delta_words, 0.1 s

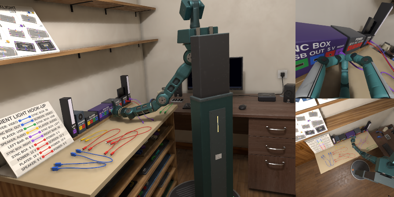R -314 550 1887, -33 15 93, 93 21 29, 0, tips 0 -8 151, 8 4 149, -7 4 149. Base. Camera 1426, -2 25 97, 100 9 0

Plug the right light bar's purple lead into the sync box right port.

R left 8 up 1 away 4 tipaway 0 close 1t500503499i486492490m514492490 B500500500
